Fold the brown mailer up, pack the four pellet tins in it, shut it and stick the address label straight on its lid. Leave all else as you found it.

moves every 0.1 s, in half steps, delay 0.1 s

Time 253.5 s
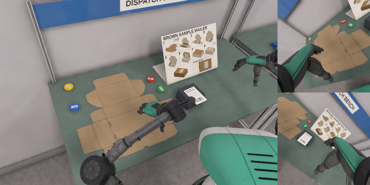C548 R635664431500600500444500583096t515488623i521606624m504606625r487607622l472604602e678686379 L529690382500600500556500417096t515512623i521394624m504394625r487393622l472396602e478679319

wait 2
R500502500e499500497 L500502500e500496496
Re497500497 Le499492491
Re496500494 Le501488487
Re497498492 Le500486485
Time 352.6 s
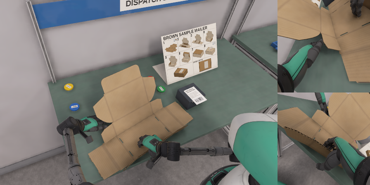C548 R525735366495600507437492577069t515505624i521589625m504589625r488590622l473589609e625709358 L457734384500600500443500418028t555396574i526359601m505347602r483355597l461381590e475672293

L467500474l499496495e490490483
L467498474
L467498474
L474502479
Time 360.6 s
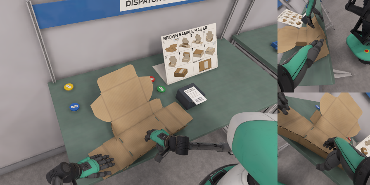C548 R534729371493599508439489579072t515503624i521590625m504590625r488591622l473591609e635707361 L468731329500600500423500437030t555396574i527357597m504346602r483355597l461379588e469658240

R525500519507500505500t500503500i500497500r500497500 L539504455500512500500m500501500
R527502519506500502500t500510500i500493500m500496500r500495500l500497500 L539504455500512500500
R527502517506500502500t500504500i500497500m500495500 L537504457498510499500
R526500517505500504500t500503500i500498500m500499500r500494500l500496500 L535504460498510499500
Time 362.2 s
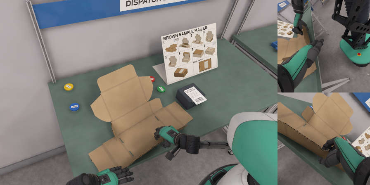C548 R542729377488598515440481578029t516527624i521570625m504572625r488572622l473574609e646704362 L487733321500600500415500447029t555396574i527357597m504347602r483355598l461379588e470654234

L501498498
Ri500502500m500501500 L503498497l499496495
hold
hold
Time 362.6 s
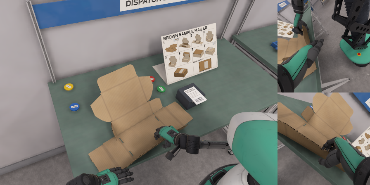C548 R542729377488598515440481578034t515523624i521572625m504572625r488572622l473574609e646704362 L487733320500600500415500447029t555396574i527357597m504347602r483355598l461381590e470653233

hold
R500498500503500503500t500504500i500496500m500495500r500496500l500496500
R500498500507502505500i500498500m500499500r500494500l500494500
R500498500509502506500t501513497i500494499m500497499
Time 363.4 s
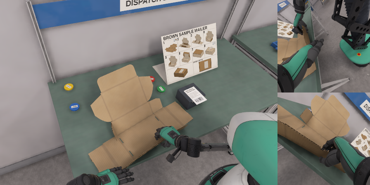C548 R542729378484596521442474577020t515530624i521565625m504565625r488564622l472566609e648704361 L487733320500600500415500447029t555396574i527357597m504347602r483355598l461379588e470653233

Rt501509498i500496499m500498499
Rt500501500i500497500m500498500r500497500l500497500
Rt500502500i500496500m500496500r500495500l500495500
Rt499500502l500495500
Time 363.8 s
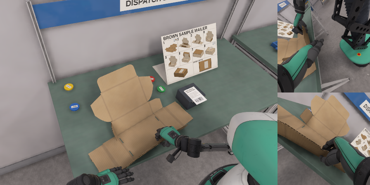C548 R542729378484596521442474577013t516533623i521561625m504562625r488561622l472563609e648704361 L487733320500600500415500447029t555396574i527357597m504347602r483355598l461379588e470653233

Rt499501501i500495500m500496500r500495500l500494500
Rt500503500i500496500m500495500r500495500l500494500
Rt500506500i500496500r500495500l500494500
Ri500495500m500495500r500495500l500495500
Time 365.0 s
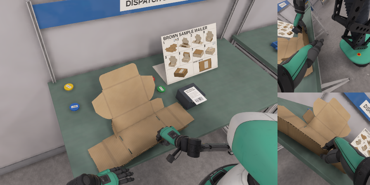C548 R542729378484596521442474577000t515541624i519554625m505553625r488552621l472551609e648704361 L487733320500600500415500447029t555396574i527357597m504347602r483355598l461379588e470653233

R500510500t504532483i501480491
R501512498i498480490 Ll499498497
R501514498 Ll499496495
R500514500
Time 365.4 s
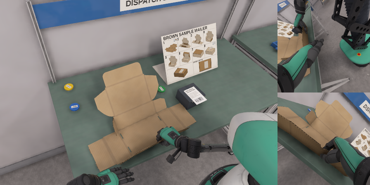C548 R542729377483596522442473577000t516541624i521553625m505552624r488551621l473550609e648704361 L487733320500600500415500447029t555396574i527357597m504347602r483355598l461380589e470653233

hold
hold
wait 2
L493504512500502500500
L487508523
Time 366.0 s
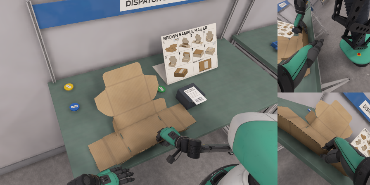C548 R542729377483596522442473577000t516541624i522553625m505552624r488551621l473550609e648704361 L487733320500600500415500447029t555396574i527357597m504347602r483355598l461380588e470654234

L484510528500504500500
L484510530
L484510528
L483510527500502500500
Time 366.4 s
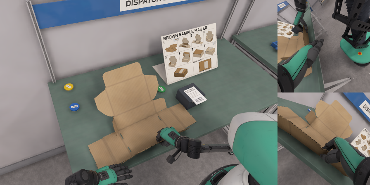C548 R542729377483596522442473577000t516541624i522553625m505552624r488550621l473550609e648704361 L484735326500600500414500449029t555396574i527357597m504347602r483355598l461379588e469660239

L483510526500504500500
L483510527e495514528
L481502527499502502500
L477494525499502502500r499500500
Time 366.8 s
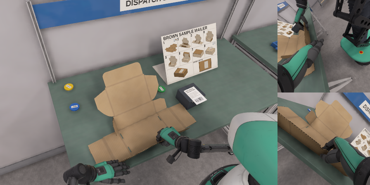C548 R542729377483596522442473577000t516541624i522553625m505552624r488550621l473550609e648704361 L481737331500600500413500450029t555396574i527357597m504347602r483355598l461379588e469663245

L478490523500502500500
L478488523500502500500
L481488525500504500500
L484490528500504500500
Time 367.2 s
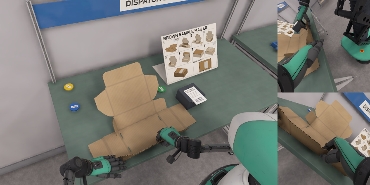C548 R542729377483596522442473577000t516541624i522553625m505552624r488550621l473550609e648704361 L477734336500600500412500452029t555396574i527357597m504347602r483356598l460379588e468665249

L487490532500504500500r498499499
L487490532500504500500
L492492531500504500500
Rt502532483m500494497r501496498 L497492529500504500500r498499499
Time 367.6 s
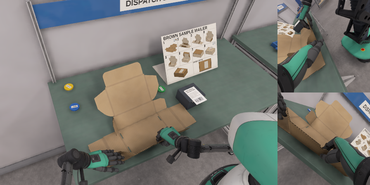C548 R542729377483596522442473577000t516541624i522553625m505552624r488550621l473550609e648704361 L475733341500600500411500455029t555396574i527357597m504347602r483355598l460379588e468668256

L501492530500504500500r498499498
L501492530500504500500
L503494529500504500500
L507496526500504500500
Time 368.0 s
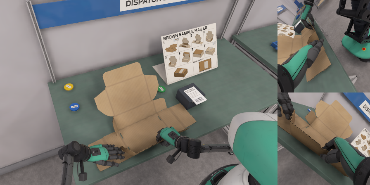C548 R542729377483596522442473577000t516541624i522553625m504552624r488550621l473550609e648704361 L475731347500600500409500458029t555396574i527357597m504347602r482355597l460379588e468669262

L509496527500504500500l500501500
L507494526500504500500r499500500
L508496523500504500500l500498497
L512498518
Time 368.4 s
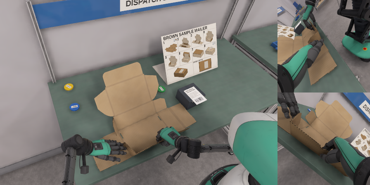C548 R542729377483596522442473577000t516541624i522553625m504552624r488550621l473550609e648704361 L477730353500600500408500461029t555396574i527357597m504347602r482355597l461382591e469670267

L515500517500502500500m500501502r501500500
L517500517500502500500l499497496
L520500519500504500500
Ri497479489r500497499 L527502519500504500500m500498499
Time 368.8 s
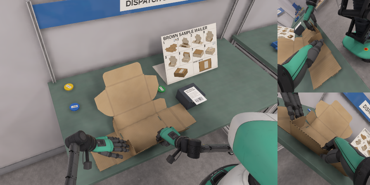C548 R542729377483596522442473577000t516541624i522553625m504552624r488550621l473550609e648704361 L480729356500600500407500463029t555396574i527357597m504348604r482355597l461380589e469671270

L532504517m500497497
L532506511
L522504504m500499499
Rr501496498 Lm500499499
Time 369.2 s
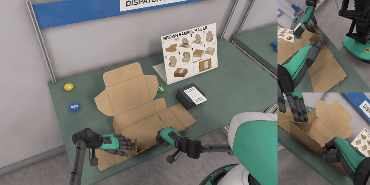C548 R542729377483596522442473577000t516541624i522553625m504552624r488550621l473550609e648704361 L486730358500600500407500464029t555396574i527357597m504347602r482355597l461380589e470673272

hold
hold
hold
L478502491501498498500
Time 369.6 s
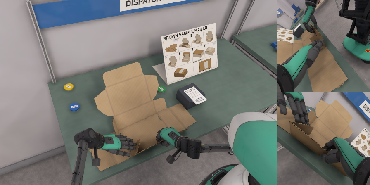C548 R542729377483596522442473577000t516541624i522553625m504552624r488550621l473550609e648704361 L487730358500600500407500464029t555396574i527357598m504346602r482355597l461380589e470673271

L459504479501496496500e493488480
L447504472501494496500i500499499m500503503
L447504472501494496500
L448504473501494496500m500500499
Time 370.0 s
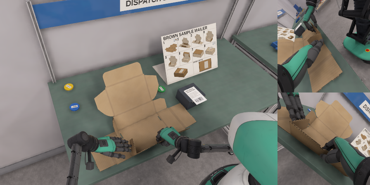C548 R542729377483596522442473577000t516541624i522553625m504552624r488550621l473550609e648704361 L479731354502600501408503462029t555396574i527357597m504348604r482355597l461380588e469671267

L448504473501494496500
L449506471500494496500
L449506471500494494500
L451514472503492493500
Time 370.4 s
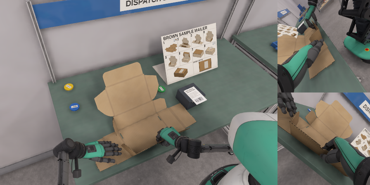C548 R542729377483596522442473577000t516541624i522553625m504552624r488550621l473550609e648704361 L469732348506600502410506458030t555396574i527356596m504347602r482355597l461379588e468670263

L453522472506490491500
L455526471506490491500
L455524471506492491500
L455524473506492491500
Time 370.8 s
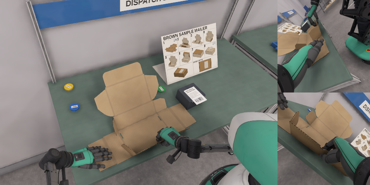C548 R542729377483596522442473577000t516541624i522553625m504552624r488550621l473550609e648704361 L459736343511599507413513452030t555396574i527356596m504347602r482355597l461379588e469672261

L455524473506490491500
L457524474506490490500
L457526472506490490500
Rt501532483i497478489 L455526473504490491500
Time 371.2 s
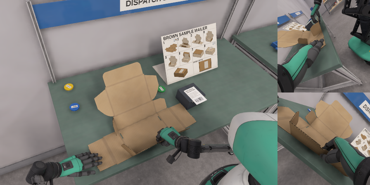C548 R542729377483596522442473577000t516541624i522553625m504552624r488550621l473550609e648704361 L450740337518598512418522447030t555396574i527356596m504347602r482355597l460379588e470674262

L457524474504492491500
L474516485502494494500
L489506496
L497500501499500502500
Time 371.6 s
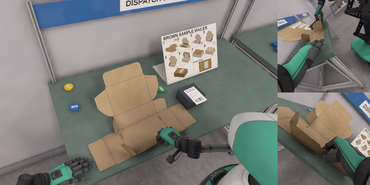C548 R542729377483596522442473577000t516541624i521553625m504552624r488550621l473550609e648704361 L444744333523596516422528444030t555396574i527356596m504347602r482355597l460379588e471676266

hold
R499510502
R499500504493500495500 L498506495500502500500l500501500
R497490507488500493500 L497510490500506500500
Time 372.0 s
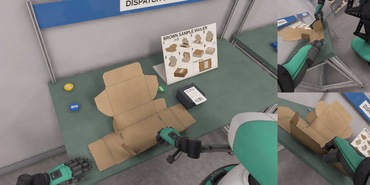C548 R542729377484596521442473577000t516541624i521553625m504552624r488550621l473550609e648704361 L444744333522596516422527444030t555396574i527356596m504347602r482355597l460379588e471676266

R494480509487500490500 L496512488500508500500
R495472507488500493500 L498508488500508500500l499496495
R495472507488500493500 L499506491
R495474507488500493500 L500502496
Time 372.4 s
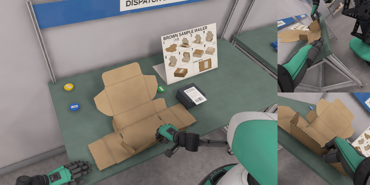C548 R541725379489599512440483579000t516541624i521553625m504552624r488550621l473550609e643704363 L443746330523596515419527448030t555396574i527356596m504347602r482355597l461381590e471676269

R493478506487500490500
R491480505487500490500
R488478508486500492500
R488476508486500492500
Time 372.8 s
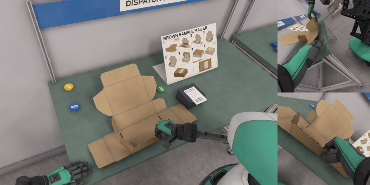C548 R540721379495600503440495580000t516541624i521553625m504552624r488550621l473550609e637703366 L443746330523596515419527448030t555396574i527356596m504347602r482355597l460380588e471676269

R487476510487500490500
R488478508488500491500
R491486505491500494500
hold
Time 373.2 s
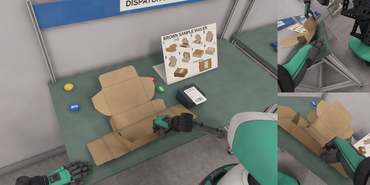C548 R537716381501600494440506580000t516541624i521553625m504552624r488550621l473550609e629702368 L443746330523596515419527448030t555396574i527356596m504347602r482355597l460379588e471676269

hold
hold
L512500507
L524500516e497496481
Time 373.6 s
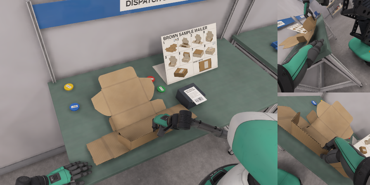C548 R537716381501600493440507580000t516541624i521553625m504552624r488550621l473550609e629702368 L443746330523596515419527448030t555396574i527356596m504347602r482355597l460379588e471676268

Ri498477488m500495498 L531500519
L531498519
L532500517
L531498519
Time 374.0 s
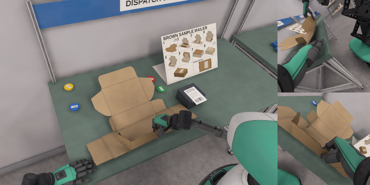C548 R537716381501600493440507580000t515541624i520553625m504552624r488550621l473550609e629703368 L449746334523596514419527448030t555396574i527356596m504347602r482355597l460379588e471676264

L531500519
L529500518
Rt501531484r500497499 L520500510
hold
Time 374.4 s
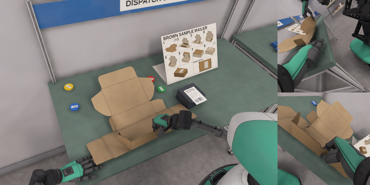C548 R537716381501600493440507580000t515541624i520553625m504552624r488550621l473550609e629703368 L456747338523596514419527448030t555396574i527356596m504347602r482355597l460379588e471677262

Lr500501501
Rr501496498 Lr500500501
R501502498502500501500
R504512495507500505500 Ll500501500
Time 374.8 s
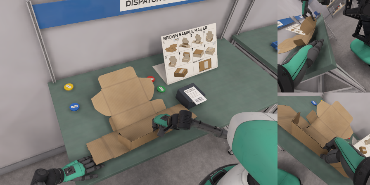C548 R537716381501600493440506580000t515541624i520553625m504552624r488550621l473550609e629703368 L456747338523596515419527448030t555396574i527356596m504347602r482355598l460379588e471677262

R506522490513500510500
R510528485517500511500 Lr500500499l500498497
R511528483519500512500
R510530487519500512500 Lr500500499
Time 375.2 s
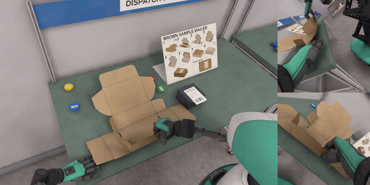C548 R539721379494600504440493580000t515541624i520553625m504552624r488550621l473550609e637704365 L456747338523596515419527448030t555396574i527356596m504347602r482355598l461380589e471677262

R507534488519500512500
R506534490519500512500e535500488
R506530490518500509500 Lm500500501
R505518493510500506500
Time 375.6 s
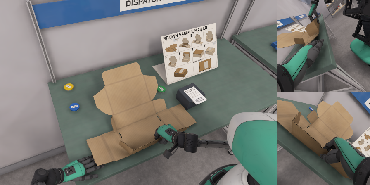C548 R540728377486597518441477578000t515541624i520553625m504552624r488550621l473550609e644705362 L456747338523596515419527448030t555396574i527356596m504347602r482355597l461380589e471677262

R501508496
Lm500499499
Lm500500499r500501501
hold
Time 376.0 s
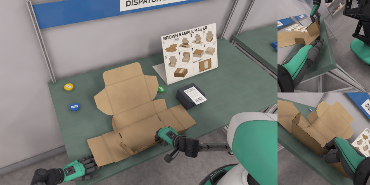C548 R540729377485597519442476577000t515541624i520553625m504552624r488550621l473550609e645705361 L456747338523596515419527448030t555396574i527356596m504346602r482356597l461380588e471677262

R500504500 Lr500500501
R500508500 Lr500499500
R500510500
R500510500
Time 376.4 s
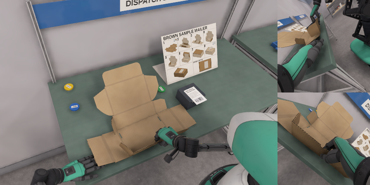C548 R540729377485597520442475577000t515541624i520553625m504552624r488550621l473550609e645705361 L456747337523596515419527448030t555396574i527356596m504347602r482355598l461380588e471677262

R500512500t500531484i499476487r500498499 L499500502
Lr500500499
hold
Lr500500499
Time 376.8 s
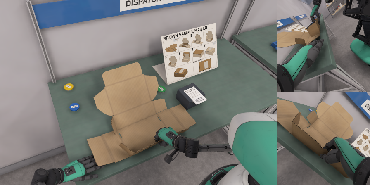C548 R540729377484597520442475577000t515541624i520553625m504552624r488550621l473550609e645705361 L456747338523596515419527448030t555396574i527356596m504347602r482355598l461379588e471677262

hold
hold
L498488506500502500500
L496476511
L495472513500502500500
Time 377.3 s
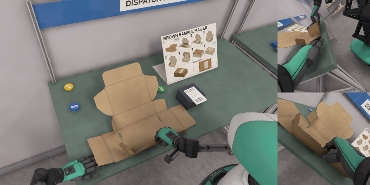C548 R540729377484597520442475577000t515541624i520553625m504552624r488550621l473550609e645705361 L456744339523596515419528449030t555396574i527356596m504347602r482355597l461379588e471676262

L497472514498502499500
L503470514
L509466516500502500500
L511464515
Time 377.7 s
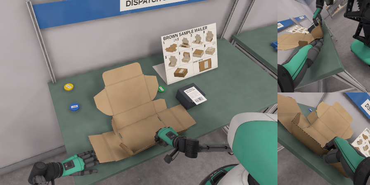C548 R540729377484597520442475577000t515541624i520553625m504552624r488550620l473550609e645705361 L456738341523596514418527450029t555396574i527356596m505348603r482355597l461379588e470674263

L513464516
L515466517m499498499
L518466520500500500500
L519468523499500502500m499497498e494484498
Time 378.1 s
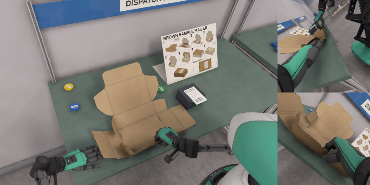C548 R540729377484597520442475577000t515541624i520553625m504552624r488550620l473550609e645705361 L459731344523596514417527450029t555396574i527356596m505347603r482355597l461379588e469672261

L519470523
L520472521497500501500m499497496l500501500
L522476522m499498498
R501512503 L523476524499500502500m499497496
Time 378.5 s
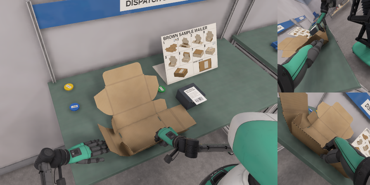C548 R540729377484597520442475577000t515541624i520553625m504552624r488550620l473550609e645705361 L464725348521597513417525450029t555396574i527356596m505347603r482355597l461381590e468670262

L523478524499498502500l499496495
L522480522m499497496
L522484522499500502500m499497496
L522486522m499497496
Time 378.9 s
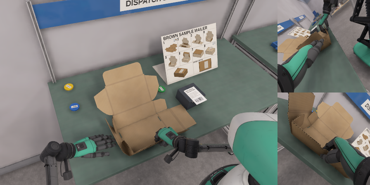C548 R540729377484597520442475577000t515541624i520553625m504552624r488550620l473550609e645704361 L468721353520597512417523449030t555396574i527356596m504346601r482355597l461380589e468669262

L522488520497500501500
L522488520497500501500m499499498
L522490520
L522492520499500502500m500501500
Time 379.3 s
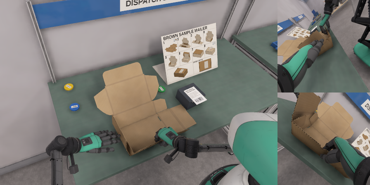C548 R540729377484597520442475577000t515541624i520553625m504552624r488550620l473550609e645704361 L473719356519598511417522449031t555396574i527356596m504345600r482355597l461379588e468669264

L519492518
L513494512
Lm499500500
hold
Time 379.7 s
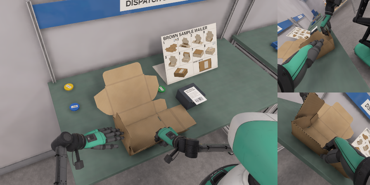C548 R540729377484597520442475577000t515541624i520553625m504552624r488550620l473550609e645704361 L476717358518598511416521449030t555396574i527356596m504347601r482355597l461379588e468670265

hold
Lm500499500
hold
L499502504
hold
